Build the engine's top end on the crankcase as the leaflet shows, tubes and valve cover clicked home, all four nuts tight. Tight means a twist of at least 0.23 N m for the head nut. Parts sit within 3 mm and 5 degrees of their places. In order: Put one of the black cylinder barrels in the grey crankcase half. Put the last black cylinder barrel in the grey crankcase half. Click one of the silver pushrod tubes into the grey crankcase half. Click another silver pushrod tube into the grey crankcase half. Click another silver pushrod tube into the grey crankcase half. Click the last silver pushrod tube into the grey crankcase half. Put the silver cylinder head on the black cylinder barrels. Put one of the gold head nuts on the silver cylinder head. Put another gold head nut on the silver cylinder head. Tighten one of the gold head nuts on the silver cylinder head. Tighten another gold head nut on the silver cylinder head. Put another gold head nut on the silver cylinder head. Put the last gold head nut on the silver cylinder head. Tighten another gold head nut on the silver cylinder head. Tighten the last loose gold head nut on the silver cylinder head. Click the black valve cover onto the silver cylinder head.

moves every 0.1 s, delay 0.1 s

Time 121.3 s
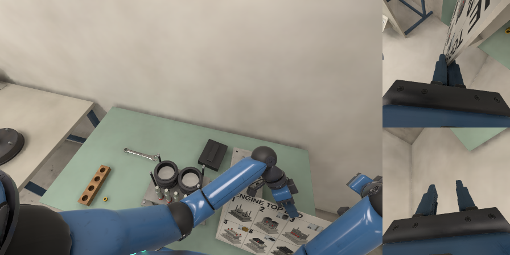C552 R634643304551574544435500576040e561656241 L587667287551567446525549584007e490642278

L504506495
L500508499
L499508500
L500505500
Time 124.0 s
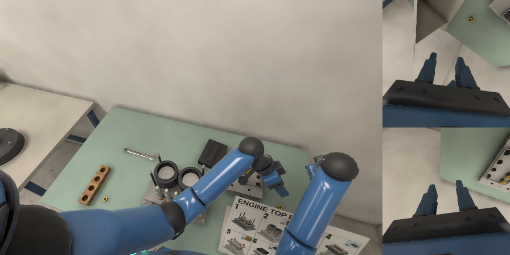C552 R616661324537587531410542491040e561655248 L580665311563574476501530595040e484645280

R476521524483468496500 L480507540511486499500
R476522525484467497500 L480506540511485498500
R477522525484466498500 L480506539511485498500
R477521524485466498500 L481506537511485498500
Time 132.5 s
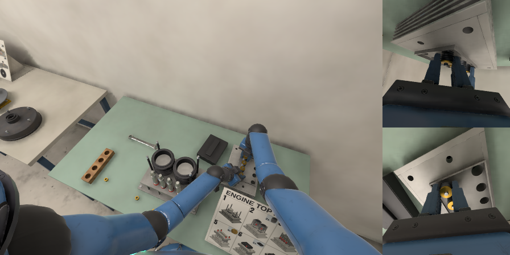C552 R572720371500600499580499440026e562633296 L562717345565570530458500591025e470651275

R500486499 L500486500
R500479500 L499479500
R499471500 L500470500
R498462498 L500468498
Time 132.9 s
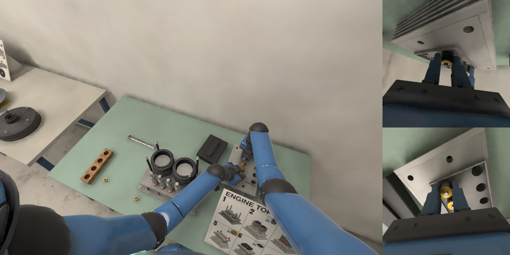C552 R572716369500600499580500440026e561635292 L561714344564571529458500591025e468651272

R498465497 L498467497
R498473498 L499472497
R499484499 L500482498
R499490500 L501490499
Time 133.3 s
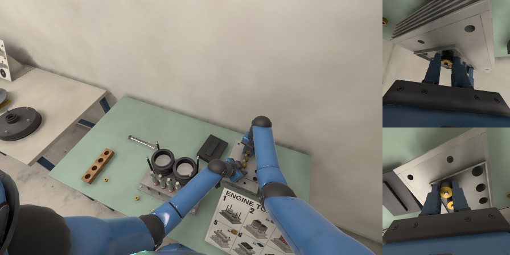C552 R572706370500600499580499440026e561637291 L561704345564571530457500590025e467652272

hold
hold
R497481497 L499480497
R497469497 L499468496
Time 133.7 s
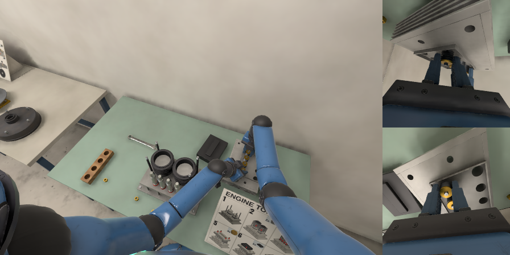C552 R572705369500600499580499440026e561637289 L561703344564571530457500590025e466652270

R498459498 L499457497
R498454498 L499452497
R496451501 L498450500
R493453504501501499500 L494453503
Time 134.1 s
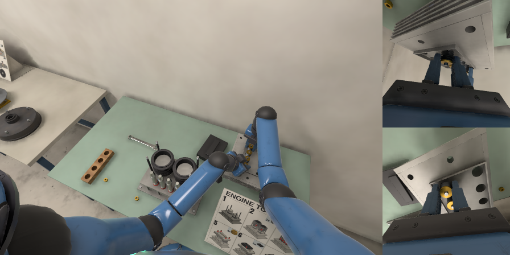C552 R572688370500600499580499440026e561637291 L561686345564571530457500590025e466652271

R490458507501505499500 L488458507502505498500
R489463509501510500500 L483463511501510498500
R486467512501514500500 L477467517501514499500
R483470514501516500500 L472470520501517499500
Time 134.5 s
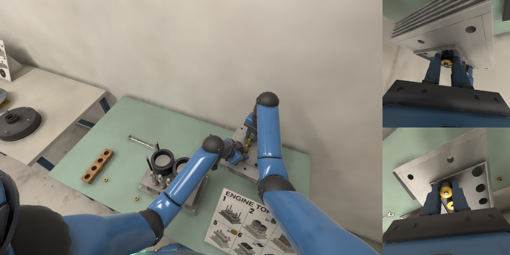C552 R568675375500600498571499430026e560632296 L554672351567571521469501595025e467651277

R480471516501517500500 L469471523501518499500
R478470517501517500500 L467471525501518499500
R477469518501517500500 L467470526501518498500
R477469517501518501500 L467471526501519498500
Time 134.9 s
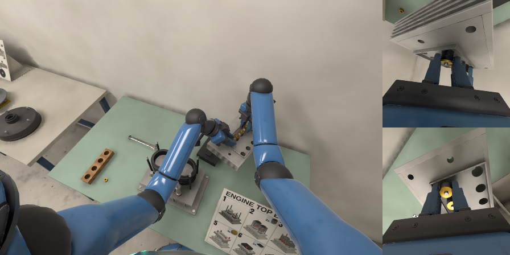C552 R560666382499600498550499413026e557624303 L540663364570572503495501600025e466645292

R477469516501518501500 L468471526501519499500
R477469514500517500500 L470472525500518499500
R479471512500515500500 L473473522500517499500
R480473509500513500500 L476475519500515499500
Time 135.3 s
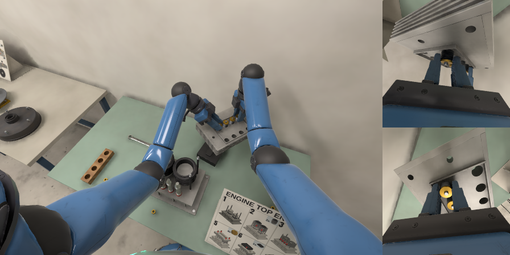C552 R552658389498600498528499404026e554617309 L528655375568572486519501598025e466636307

R485477506500510500500 L482478513500512499500
R489481502501506501500 L487482507500508499500
R494486498501503501500 L494487500
L498491495500502498500
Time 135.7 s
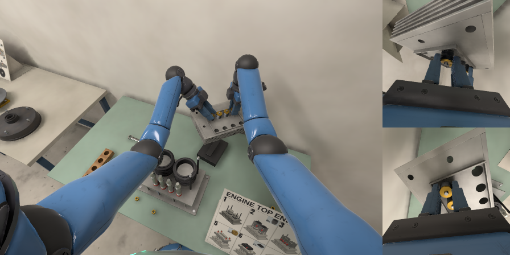C552 R547653393497600499514499401026e551610313 L521650383565572476532502595025e465624319

L500492494
hold
hold
B499502498
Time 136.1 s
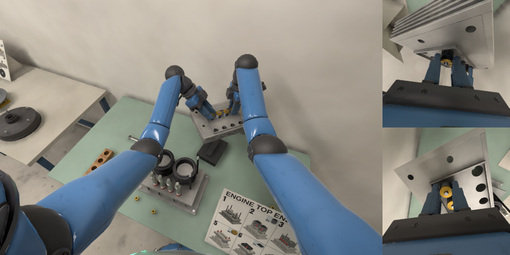C552 R547653393498600499514499401026e551610314 L521650383565572476533502595025e464624320

B497505496
B496510493
B494514490
B493518486
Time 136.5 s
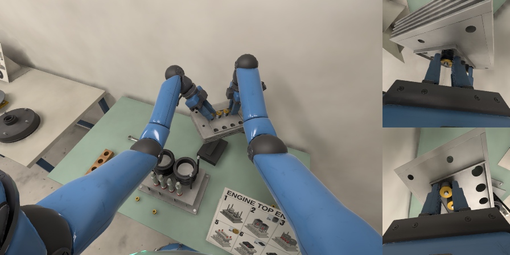C552 R547653393498600499514499401026e550609313 L521650383565572476533502595025e464624319

B491522484
B490526481
B488530478
B487533476
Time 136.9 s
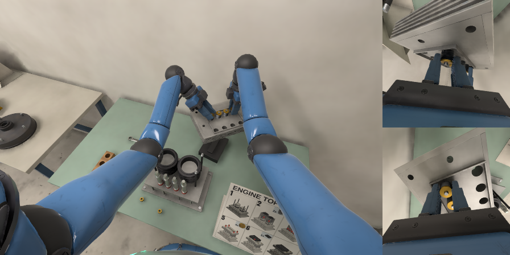C552 R547653393498600499514499401026e550609314 L521650383565572476533502595025e464624320

B486536474
B485538472
B483542469
B483544467
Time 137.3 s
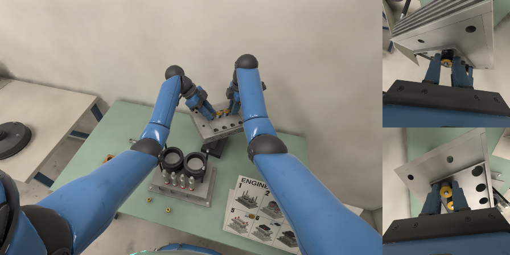C552 R547653393498600499514499401026e552609315 L521650383565572476533502595025e465624320

B482547466
B481549465
B481550463
B481551462
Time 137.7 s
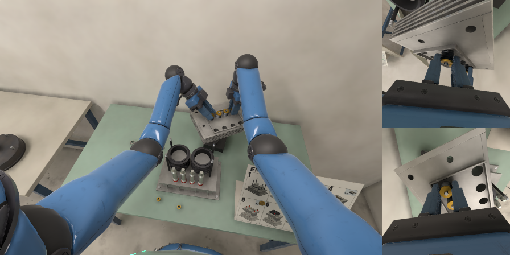C552 R547653393498600499514499401026e552609315 L521650383565572476533502595025e466624320

B480553462
B479553461
B479553460
B480554461
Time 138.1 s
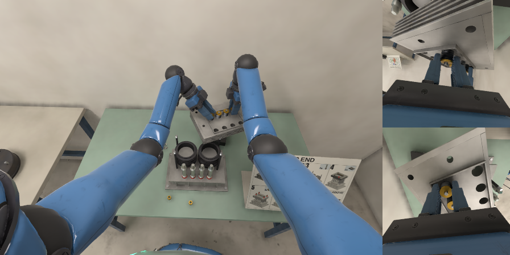C552 R547653393498600499514499401026e552609315 L521650383565572476533502595025e466624320

B480554461
B480553461
B480551462
B481550463
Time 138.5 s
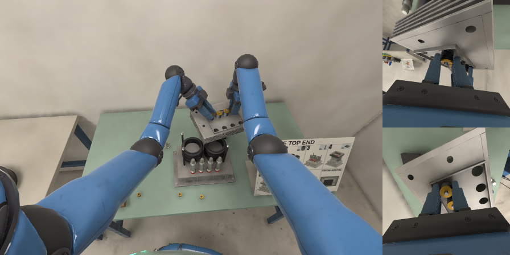C552 R547653393498600499514499401026e551610314 L521650383565572476533502595025e465624320

B481549464
B482547466
B483545467
B483543469
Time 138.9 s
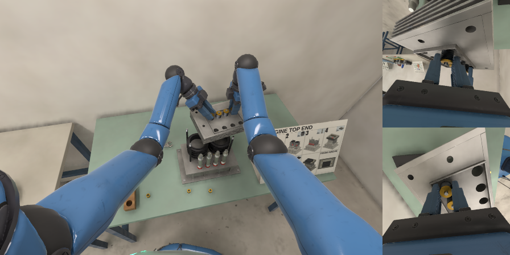C552 R547653393498600499514499401026e552610315 L521650383565572476533502595025e466624320

B484540471
B486536473
B487533475
B488530478
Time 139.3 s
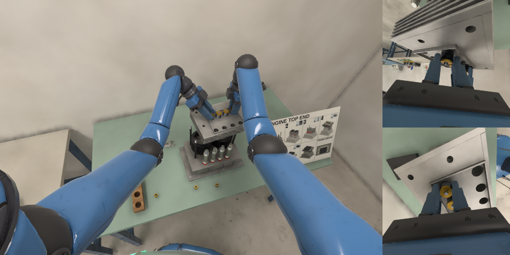C552 R547653393498600499514499401026e551610314 L522650383565572476533502595025e465624320

B489527480
B491523483
B492519486
B494515489
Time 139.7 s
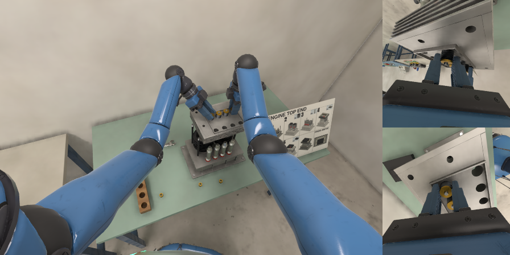C552 R547653393498600499514499401026e551610314 L522650383565572476533502595025e465624320

B495511492
B497507495
hold
hold
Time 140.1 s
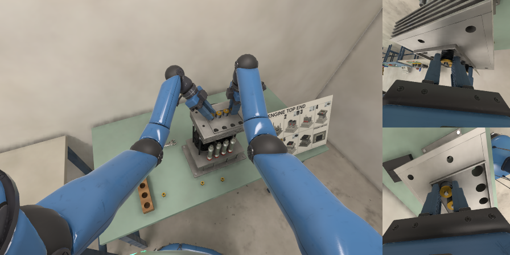C552 R547653393498600499514499401026e551610314 L522650383565572476533502595025e465624320

hold
hold
hold
hold
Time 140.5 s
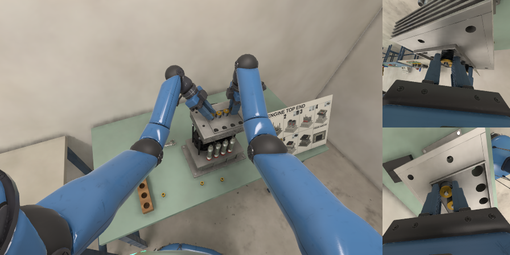C552 R547653393498600499514499401026e550609313 L521650383565572476533502595025e464624320

R491490491501499499500 L490492491501499499500
R486490489500498498500 L485493487500498498500
R489494490 L488497488
R495497493 L494499492500500498500
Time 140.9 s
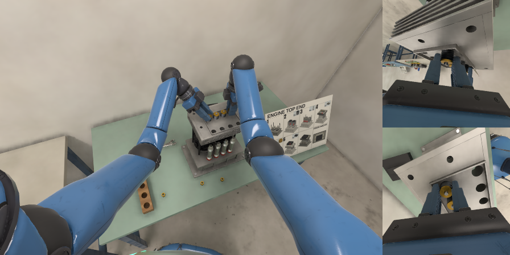C552 R543653391499600499516499401026e549611313 L518650381567571478530501595025e462627317

R499499495 L498501495
R501498496 L499501496
R501496496
hold
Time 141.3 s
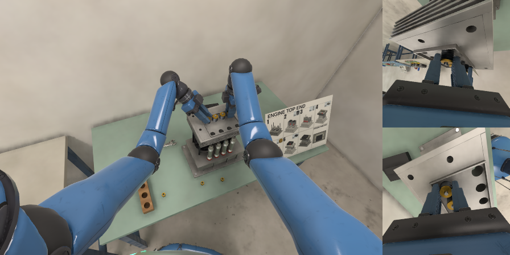C552 R543656391500600499515499401026e548612311 L518653380567571478530501595025e462628316

hold
L497492495
hold
R499493496500499499500 L498495495
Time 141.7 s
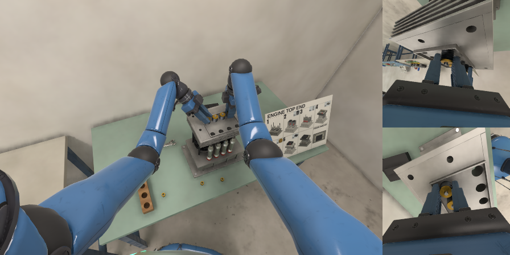C552 R543656391500600499515499401026e549612312 L518653381567571478530501595025e462628316

R500496496 L499498496
R501497496 L499500496
R500497496 L499500495
R499497496 L498499495
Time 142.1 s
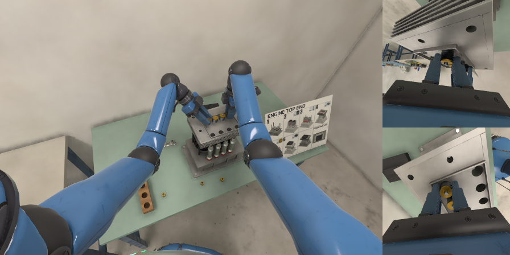C552 R543658391500600499516499401026e548613311 L518656380567571478530501595025e462629315

R499497495 L498499495
R499497495 L498499495
R499497495 L498499495
hold
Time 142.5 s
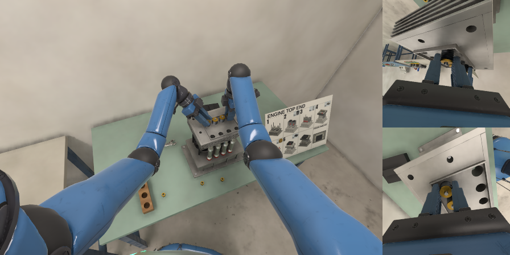C552 R543661391500600499516499401026e548613311 L518659380567571478530501595025e462629315

hold
R499490496501499500500
hold
L498493495
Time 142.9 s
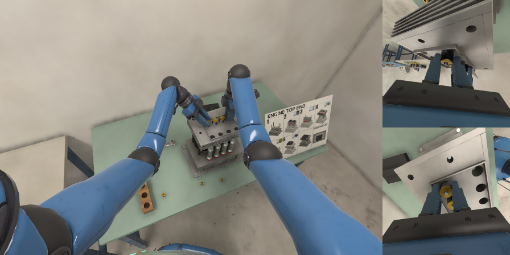C552 R543661391500600499516499401026e548614311 L518659380567571478530501595025e462629315

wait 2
R499490495
R498489494
R498488493
R498488492
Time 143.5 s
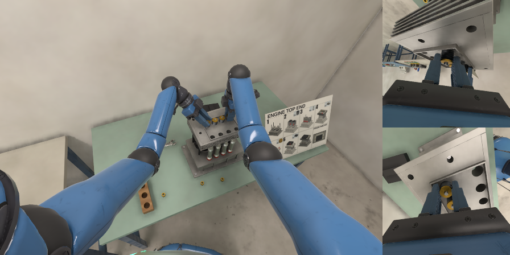C552 R543661391500600500516500401026e548615310 L518659380567571478530501595025e462629315

L499493495500500499500
hold
hold
R498496493 L499499495
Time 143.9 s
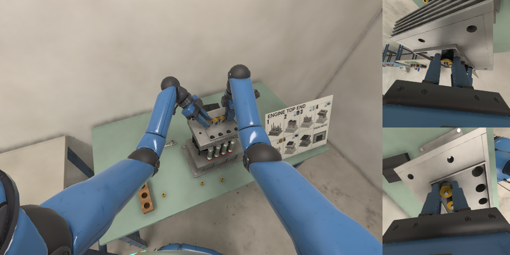C552 R543661390501600500516500401026e548615310 L518659380567571478530500595025e462630314

R498502493 L499505496
R498505492 L499509496
R499504492 L499508496
R499503492 L499505496
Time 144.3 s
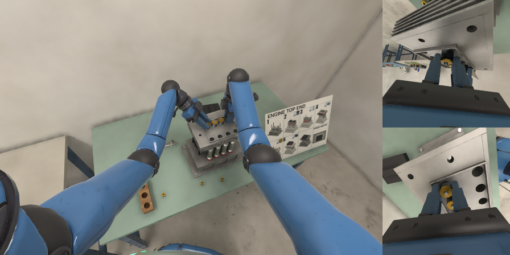C552 R543666390501600500516500401026e548616309 L518664380568570479530500595025e462630314

R499501492 L499503495
R498499492 L499502495
R498499492 L499502495
R498500492 L499502495
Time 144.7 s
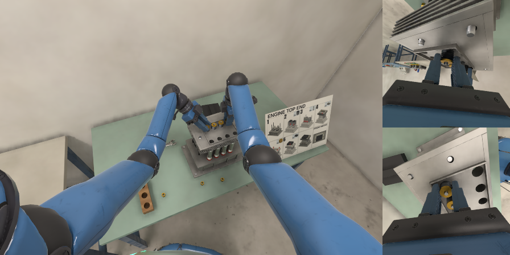C552 R543670390501600500517500401026e548616309 L518668380568570479530500595025e461631313

R498499492 L499501495
R498497492 L499499495
hold
hold
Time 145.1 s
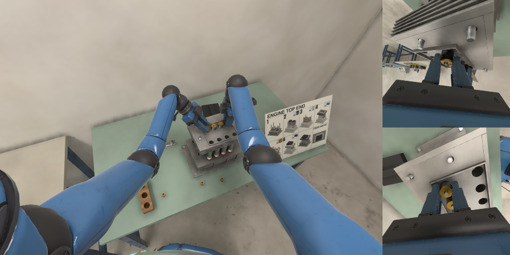C552 R543672391500600501517501401026e548616310 L518669381568571479530500595025e461630314

R497495491 L497499495
R497496490 L496499495
hold
hold
R497493490 L496495495
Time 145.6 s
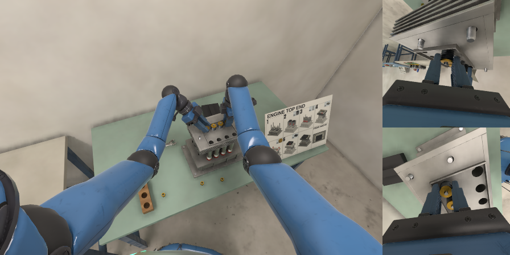C552 R543672391500600501517501401026e548617309 L517669380568570479530500595025e461631314

R497490490 L496492495
R497486490 L496490494
R497483490498499500500 L496487494500500500500
hold
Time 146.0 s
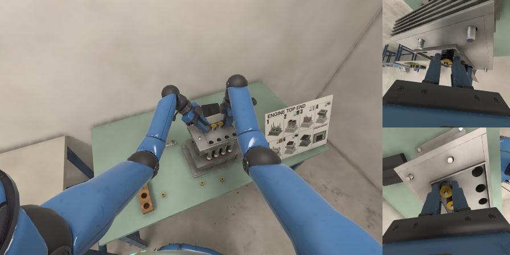C552 R543671390500600500517500401026e548617307 L517669379568570478530500595025e461631312

hold
hold
R497488490499500500500
hold
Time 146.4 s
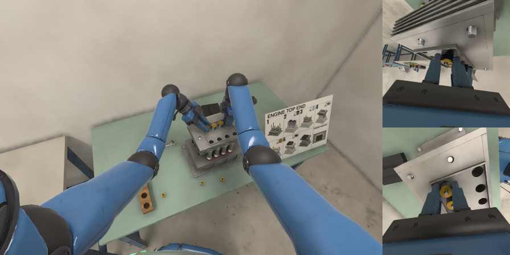C552 R543670390500600500518500402026e548617308 L517668380568570479529500596025e461631312

hold
R497490491498500501500 L497492494499500501500
R498491491497499502500 L497493495498500501500
R498494491 L497496495498500501500
